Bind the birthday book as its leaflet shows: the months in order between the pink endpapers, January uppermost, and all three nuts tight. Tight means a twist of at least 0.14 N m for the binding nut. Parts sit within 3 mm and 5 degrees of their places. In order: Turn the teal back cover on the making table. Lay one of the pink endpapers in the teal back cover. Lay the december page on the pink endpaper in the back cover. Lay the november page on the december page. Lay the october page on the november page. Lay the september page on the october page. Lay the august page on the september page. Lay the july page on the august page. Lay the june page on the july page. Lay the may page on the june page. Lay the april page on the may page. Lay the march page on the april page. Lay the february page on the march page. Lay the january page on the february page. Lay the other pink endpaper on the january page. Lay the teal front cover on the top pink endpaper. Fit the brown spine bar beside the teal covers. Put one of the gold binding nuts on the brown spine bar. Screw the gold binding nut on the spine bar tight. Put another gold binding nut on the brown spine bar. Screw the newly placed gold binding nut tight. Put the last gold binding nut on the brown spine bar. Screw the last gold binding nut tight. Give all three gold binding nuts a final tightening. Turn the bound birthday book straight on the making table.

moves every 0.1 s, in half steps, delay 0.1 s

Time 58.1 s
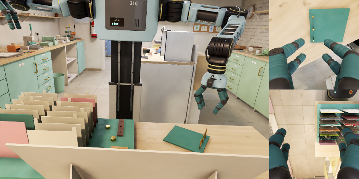C520 R378506423500600500600500502108t519438632i519562632m481562632r481438632e361477492 L574571410500600500416500554043t518530631i519471632m481471631r481529631e611490473

R517528474497476499500t500511499i500490499m500490499r500510499 L503496503495500504500t500526500i500471499m500471499r500529499
R521536466497468497500t500511500i500489500m500489500r500511500e501514470 L503494503491500505500
R525542459496462495500t500511500i500489500m500489500r500511500e504514465 L503494503489500505500t500505500m500492499e505490511
R527548454496456495500t500512500i500488500m500488500r500512500 L503494503490500507500t500502500
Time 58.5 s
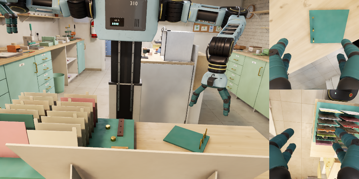C520 R380510418501600500599499515078t519454631i519548631m481548631r481452631e362480488 L575571410498600497416500554111t518564631i519437632m481437631r481563632e612490475

R530550449496454495500t500512500i500489500m500489500r500511500e507518456 L503494503490500507500e506494513
R530552447496454495500t500512500i500489500m500489500r500511500 L505494503490498507500r500501500
R527550445494456495500t500512500i500488500m500488500r500512500 L504494501490498507500
R526552448494456495500t500512500i500488500m500488500r500512500 L505494503490500507500
